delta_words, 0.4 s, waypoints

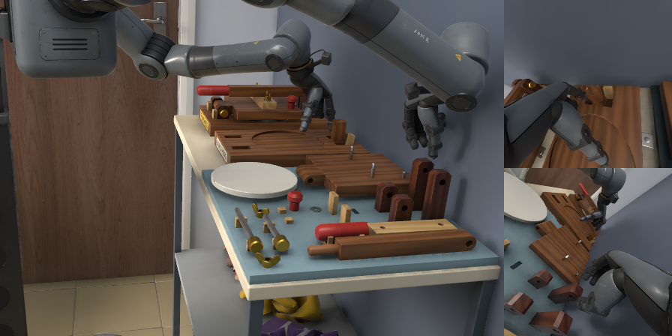R 335 305 1004, 24 97 10, -25 -4 97, 33, tips 17 22 123, 26 71 125, 6 72 125, -13 41 67. L 176 373 1337, 1 97 -23, -59 -18 -79, 71, tips 17 13 122, 29 -105 123, 6 -44 75, -13 -40 67. Base. Camera 1246, 2 34 94, 100 -6 0

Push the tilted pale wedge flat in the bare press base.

R right 0 close 1t500500500i500499500m500500500r500500500 L right 2 down 18 away 1 tipaway 0 close 1t500500500i500500500m500500500r500500500 B500500500
